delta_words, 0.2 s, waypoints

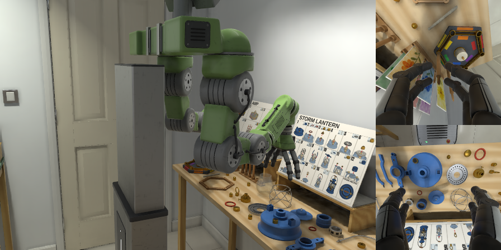R 374 416 1174, 0 100 0, -39 0 92, 126, tips 18 -74 147, 18 74 147, -18 74 147, -18 -74 147. L 164 471 1757, 3 96 26, -99 -1 14, 24, tips 18 20 147, 18 -20 146, -18 -20 146, -18 20 146. Base. Camera 1431, 0 20 98, 100 -2 0

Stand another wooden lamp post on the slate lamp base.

R near 1 tipaway 0 L right 22 up 35 near 22 cw 1 close 1t500499500i500501500m500499501r500500501 B500500500
